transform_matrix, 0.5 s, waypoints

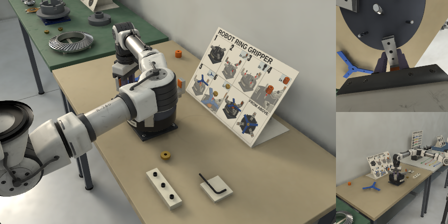R 668 390 128, 1 0 -100, -87 -50 -1, 28. Base. Camera 276 -556 796, 41 68 -61, 86 -51 1
matrix: 0.498 -0.867 0.006 0.668 -0.867 -0.498 0.002 0.390 0.002 -0.006 -1.000 0.128; gripper: 0.028
base: 0.000 0.000 0.000

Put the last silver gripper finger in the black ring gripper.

matrix: 0.495 -0.869 0.006 0.668 -0.869 -0.495 0.002 0.390 0.001 -0.006 -1.000 0.115; gripper: 0.000
